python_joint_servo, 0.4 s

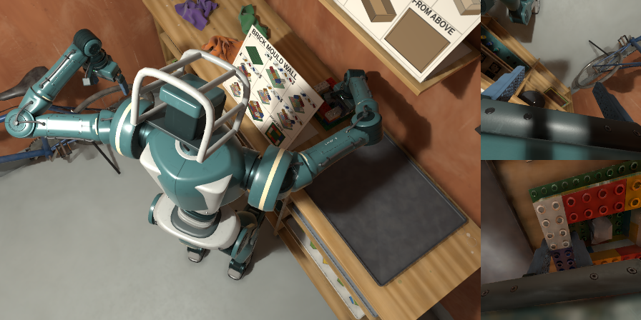R joints 95 40 -124 64 109 -65 55, 564 -340 51, 0 1 -100, 59 81 1, 31. L joints 91 115 -63 135 110 -110 23, 200 423 277, 0 0 -100, 0 100 0, 110. Torso joints 415. Base. Camera -340 -282 1320, 39 16 -91, 38 -92 0
right.servo_j([1.663, 0.693, -2.164, 1.122, 1.900, -1.127, 0.962])
right.gripper.move(0.031)
left.servo_j([1.595, 2.005, -1.100, 2.354, 1.924, -1.916, 0.408])
left.gripper.move(0.110)
torso.move(0.415)
base.move(0.000, 0.000, 0.000)

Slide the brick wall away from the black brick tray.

right.servo_j([1.663, 0.691, -2.164, 1.120, 1.901, -1.128, 0.962])
right.gripper.move(0.023)
left.servo_j([1.594, 2.004, -1.101, 2.353, 1.923, -1.916, 0.408])
base.move(0.005, 0.007, 0.000)
